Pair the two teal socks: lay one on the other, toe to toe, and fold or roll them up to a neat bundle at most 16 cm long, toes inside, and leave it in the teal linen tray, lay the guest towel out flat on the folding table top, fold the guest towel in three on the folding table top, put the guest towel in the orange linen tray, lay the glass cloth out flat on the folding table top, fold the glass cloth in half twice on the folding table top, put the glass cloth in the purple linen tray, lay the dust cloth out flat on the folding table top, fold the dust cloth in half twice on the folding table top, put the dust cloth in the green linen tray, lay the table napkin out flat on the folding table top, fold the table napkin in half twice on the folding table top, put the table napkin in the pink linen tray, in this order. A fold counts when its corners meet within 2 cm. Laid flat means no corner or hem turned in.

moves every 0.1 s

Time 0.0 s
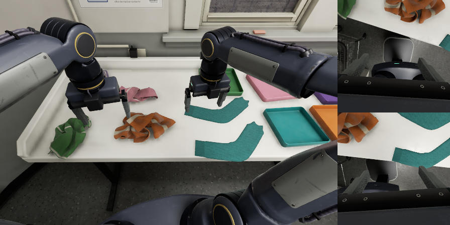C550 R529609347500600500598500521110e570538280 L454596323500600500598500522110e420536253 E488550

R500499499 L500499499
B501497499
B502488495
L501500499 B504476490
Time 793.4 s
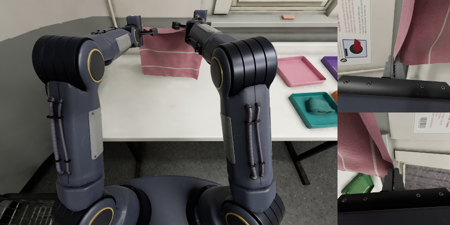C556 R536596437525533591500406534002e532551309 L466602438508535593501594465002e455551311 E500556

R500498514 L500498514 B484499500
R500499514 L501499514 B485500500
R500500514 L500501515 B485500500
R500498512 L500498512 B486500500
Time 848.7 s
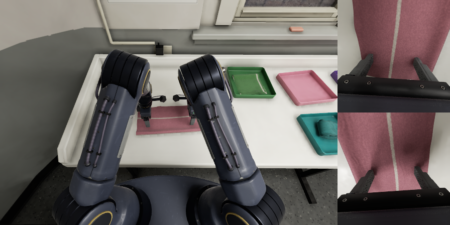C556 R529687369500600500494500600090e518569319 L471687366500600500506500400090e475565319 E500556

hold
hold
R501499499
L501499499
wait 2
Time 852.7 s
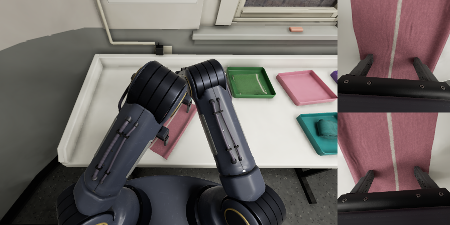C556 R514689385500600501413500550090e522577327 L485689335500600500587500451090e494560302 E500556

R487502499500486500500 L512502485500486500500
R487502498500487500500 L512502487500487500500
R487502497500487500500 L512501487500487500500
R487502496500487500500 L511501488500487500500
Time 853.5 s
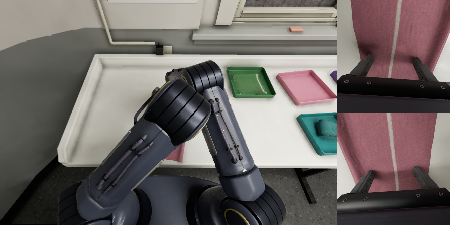C556 R505689383500600500402500517090e521578326 L494689326500600500599500484090e503561291 E500556

R490502494500490500500 L510502492500490500500
R490502494500490500500 L509501492500491500500
R490502494500491500500 L509501493500491500500
R491502493500492500500 L508502494500492500500
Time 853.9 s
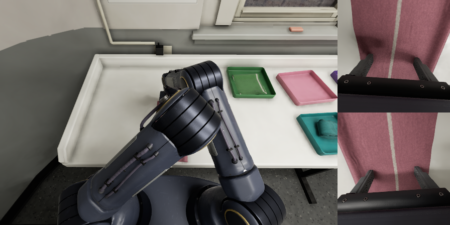C556 R501689382500600501400500506090e520578326 L498689324500600500600500495090e507561287 E500556

R492502494500492500500 L507502494500493500500
R494502495500494500500 L505501495500495500500
L502501497500497500500
hold
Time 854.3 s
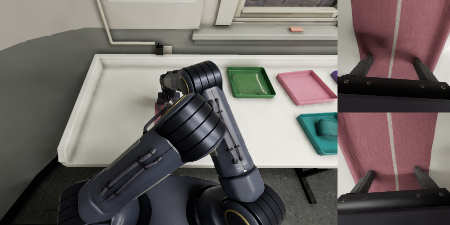C556 R499689380500600501400500498090e519577325 L500689322500600500600500503090e508562284 E500556

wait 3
R500502497 L500502498
R500502496 L500502497
R500502493 L500501494
R500502491499500500500 L500501492
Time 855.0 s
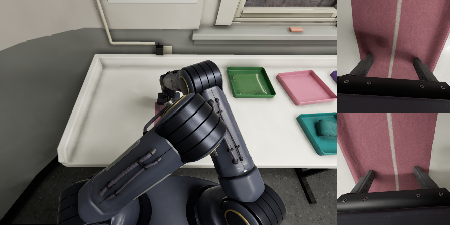C556 R499689380500600501400500498090e519576325 L500689322500600500600500503090e508562284 E500556

R500502489 L499501489
R500502487 L499501488
R500502486 L500501487
R500502486 L500501487
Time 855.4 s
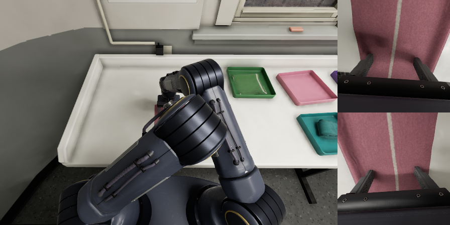C556 R499689376500600501400500498090e519574324 L500689318500600500600500503090e508560282 E500556

R500502487 L500501487
R500502488 L499501489
R501502490 L499501491
R501501493 L500501494
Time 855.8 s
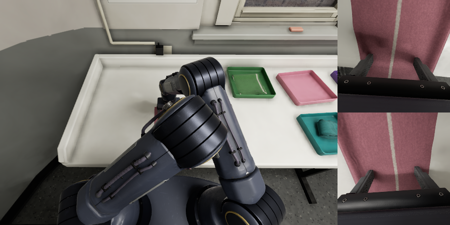C556 R499689372500600501400500498090e519572322 L500689314500600500600500503090e507559281 E500556

R500502495 L500502495
R500502497 L500501497
hold
hold
hold
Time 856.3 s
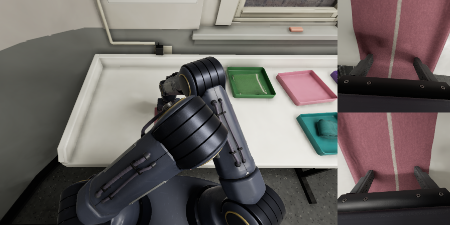C556 R499689371500600500400500498090e519572322 L500689313500600500600500503090e507559280 E500556

R500492498500500500497e505495500 L499492499500500500497
R500484497500501500494e510490498 L499483500500501500493
R500481498500505501500 L499481501500505500500
R502486498500509501492 L499485503500509501494
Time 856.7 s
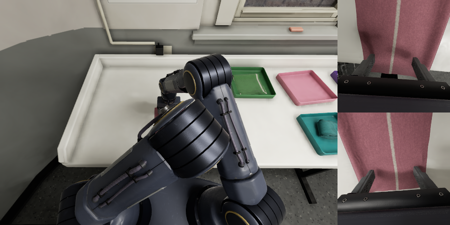C556 R499684370499600500400499501084e521568321 L500684313500600500600500500083e506556276 E500556

R504490498501513501496 L497490507500513501500
R506494496501516501495 L496494509501516501496
R508495494501518502500 L493496510501518502500
R509496493500518502496 L492497511501518502497
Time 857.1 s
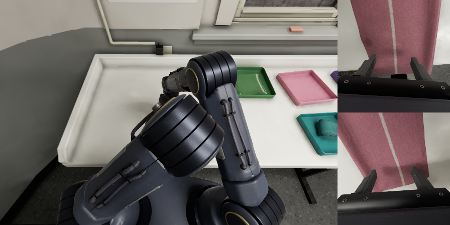C556 R501681369497600502402497522077e523565319 L498681317498600501598502479077e504554277 E500556

R511496492500518502500 L491497513501518502500
R511497492501517502497 L490497514501517502496
R512497491501517501500 L489497514501517502500
R513498490501518501496 L489498515501518502497e493500513
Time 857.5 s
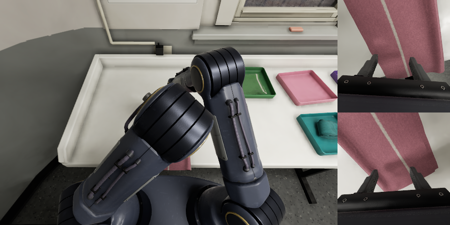C556 R506680366495600503411494546070e524561316 L494679323496600503589505455070e500553282 E500556

R512498491500518502500 L490498515501518502500e494500513
R511499491501517502497 L491499515501518502497e493500513
R510499492501517502500 L492499514501517501500e492500512
R508499491502516502500 L493499513502517502497e493500509
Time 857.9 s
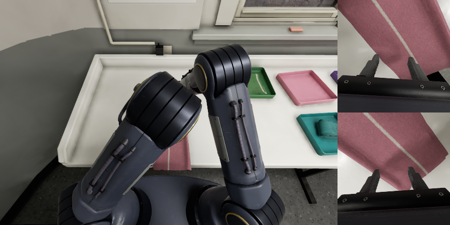C556 R511680363494600506426491567063e526558314 L490679329495600505574507433064e497553287 E500556

R506498491504516503500 L494499513505516502500e494499507
R506498491505516503495 L495499513507516502497e494498506
R506499491505516503500 L494499512507516501500e492498507
R506499492506516503497 L495499513507516501500e491498508
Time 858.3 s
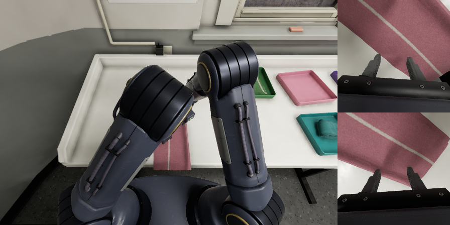C556 R513679360492599513441485580058e526555311 L488679334494599513559514420058e494552290 E500556

R505499492506515503500 L495500513507516502500e490498509
R505499491506515504497 L495500514507516502495e488498510
R504499491506515504500 L495499514507516502500e487498511
R505500490507516504500 L495499514507516501497e486498512
